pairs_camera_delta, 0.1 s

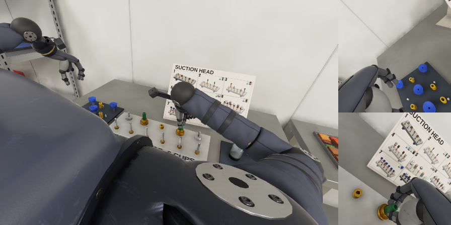R 49 47 632, -5 81 58, 32 -54 78, 8, tips 14 35 125, 24 56 125, 6 59 125, -10 43 56, -22 41 51. L -417 -145 668, -8 83 55, -32 50 -80, 52, tips 15 -13 124, 24 -80 125, 6 -80 125, -10 -40 66, -21 -39 60. Base. Camera 489, 8 -83 -55

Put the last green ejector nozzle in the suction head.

R: position x=+0 y=+1 z=+1 grip=+1 thumb thumb_x=+0 thumb_y=-1 thumb_z=+0 index index_x=+0 index_y=+1 index_z=+0 middle middle_x=+0 middle_y=+1 middle_z=+0 ring ring_x=+0 ring_y=+0 ring_z=+0 little little_x=+0 little_y=+0 little_z=+0 | L: position x=+0 y=+0 z=+0 thumb thumb_x=+0 thumb_y=+0 thumb_z=+0 index index_x=+0 index_y=+0 index_z=+0 middle middle_x=+0 middle_y=+0 middle_z=+0 ring ring_x=+0 ring_y=+0 ring_z=+1 little little_x=-1 little_y=+0 little_z=+0 | base forward=+0 left=+0 turn_left=+0.0
